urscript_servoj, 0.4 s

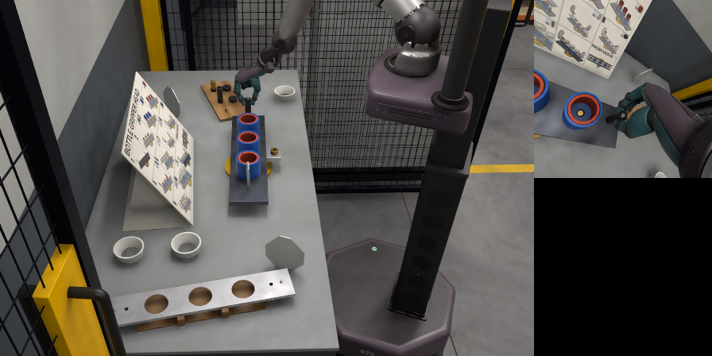R joints 21 54 15 110 -14 -17 -12, 548 -17 142, 0 0 -100, 98 19 0, 11, tips 16 31 125, 24 58 126, 7 56 125, -10 43 56, -22 42 51. Torso joints 857. Base. Camera -37 1345 1033, 27 -72 -63, -93 -36 0
servoj([0.3645, 0.9450, 0.2562, 1.9185, -0.2445, -0.2994, -0.2141])
rq_move(226)
set_thumb([0.016, 0.031, 0.125])
set_index([0.024, 0.058, 0.126])
set_middle([0.007, 0.056, 0.125])
set_ring([-0.010, 0.043, 0.056])
set_little([-0.022, 0.042, 0.051])
set_torso([0.857])
set_base([0.000, 0.000, 0.0000])

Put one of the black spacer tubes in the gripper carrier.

servoj([0.3585, 0.9820, 0.2463, 1.9035, -0.2455, -0.3236, -0.2199])
rq_move(255)
set_thumb([0.016, 0.049, 0.119])
set_index([0.021, 0.047, 0.122])
set_middle([0.006, 0.049, 0.122])
set_ring([-0.010, 0.043, 0.055])
set_base([0.000, 0.000, -0.0001])
